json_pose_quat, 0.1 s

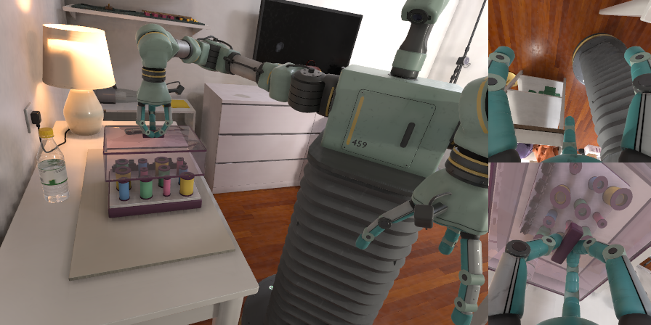R 252 -578 220, 0 0 -100, 67 74 0, 11, tips 0 -19 147, 6 9 143, -6 9 143. L 443 93 268, 0 0 -100, 0 -100 0, 142, tips 0 82 147, 71 -41 147, -71 -41 147. Base. Camera 859 -37 553, -83 -34 -45, -44 89 14
{"right": {"position": [0.252, -0.578, 0.220], "rotation": [0.000, 0.358, 0.934, -0.001], "gripper": 0.011, "thumb": [0.000, -0.019, 0.147], "index": [0.006, 0.009, 0.143], "middle": [-0.006, 0.009, 0.143]}, "left": {"position": [0.443, 0.093, 0.268], "rotation": [0.001, -1.000, 0.000, 0.001], "gripper": 0.142, "thumb": [0.000, 0.082, 0.147], "index": [0.071, -0.041, 0.147], "middle": [-0.071, -0.041, 0.147]}, "base": [0.000, 0.000, 0.000]}

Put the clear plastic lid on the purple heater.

{"right": {"position": [0.252, -0.577, 0.220], "rotation": [0.001, 0.357, 0.934, 0.000], "gripper": 0.000, "thumb": [0.000, 0.000, 0.137], "index": [-0.006, -0.003, 0.133], "middle": [0.006, -0.004, 0.133]}, "left": {"rotation": [0.001, -1.000, 0.000, 0.000]}}
